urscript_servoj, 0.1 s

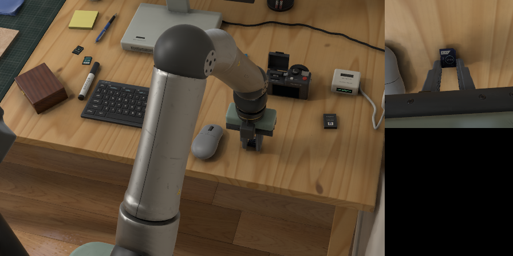R joints 9 33 -2 114 2 33 -13, 495 -89 760, 0 0 -100, 0 -100 0, 24. Torso joints 419. Camera -358 -312 1934, 58 25 -78, 29 -95 -10
servoj([0.1610, 0.5789, -0.0384, 1.9966, 0.0382, 0.5700, -0.2230])
rq_move(200)
set_torso([0.419])

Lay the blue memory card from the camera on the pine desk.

servoj([0.1617, 0.5921, -0.0374, 1.9978, 0.0389, 0.5546, -0.2235])
rq_move(205)
